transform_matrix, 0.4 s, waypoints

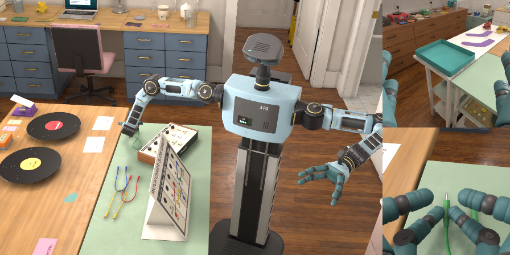R -63 -740 51, -78 -42 -47, -47 88 0, 20, tips 19 -19 108, 19 18 107, -19 9 132, -19 -9 133. L 544 328 456, 88 -45 -15, -45 -89 0, 112, tips 19 66 131, 19 -66 131, -19 -66 131, -19 66 131. Base. Camera 1701 345 1374, -78 -32 -54, -39 92 2
right matrix: -0.415 -0.472 -0.778 -0.063 -0.218 0.882 -0.418 -0.740 0.883 -0.004 -0.469 0.051; gripper: 0.020; thumb: 0.019 -0.019 0.108; index: 0.019 0.018 0.107; middle: -0.019 0.009 0.132; ring: -0.019 -0.009 0.133
left matrix: 0.137 -0.455 0.880 0.544 -0.066 -0.891 -0.450 0.328 0.988 0.003 -0.152 0.456; gripper: 0.112; thumb: 0.019 0.066 0.131; index: 0.019 -0.066 0.131; middle: -0.019 -0.066 0.131; ring: -0.019 0.066 0.131
base: 0.000 0.000 0.000

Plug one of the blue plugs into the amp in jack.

right matrix: -0.420 -0.494 -0.762 -0.061 -0.263 0.869 -0.419 -0.738 0.869 0.025 -0.495 0.058; middle: -0.019 -0.002 0.128; ring: -0.019 0.001 0.128
left matrix: 0.137 -0.455 0.880 0.545 -0.065 -0.891 -0.450 0.328 0.988 0.005 -0.152 0.456
